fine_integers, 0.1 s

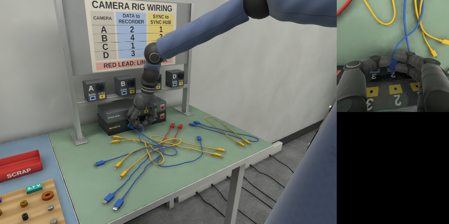R 946 -71 826, 12 15 -98, -3 99 15, 7, tips 0 -15 159, 15 11 159, -15 17 159. Base. Camera 63 336 1296, 78 -50 -38, -53 -85 2
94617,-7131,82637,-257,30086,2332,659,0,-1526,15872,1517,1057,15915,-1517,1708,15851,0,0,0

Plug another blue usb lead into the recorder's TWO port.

94175,-7138,82570,-283,30105,2267,0,0,-64,14868,1517,-63,15305,-1517,645,15340,7,0,0
